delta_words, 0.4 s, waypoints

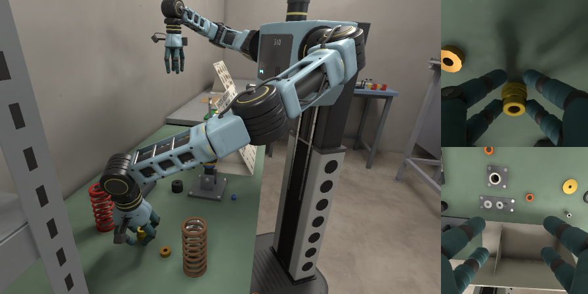R -184 122 1066, 0 100 0, 9 0 100, 57, tips 19 -36 131, 19 37 131, -19 37 131, -19 -37 131. L -195 474 493, 0 97 26, -100 0 2, 15, tips 19 16 131, 19 -15 131, -19 -19 132, -19 19 132. Base. Camera 511, 1 40 92, 100 -3 0

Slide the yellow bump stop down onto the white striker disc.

R right 0 open 1t500500500i500500500m500500500r500500500 L up 8 tipaway 0 open 2t500500500i500499500m500505499r500495498 B500500500
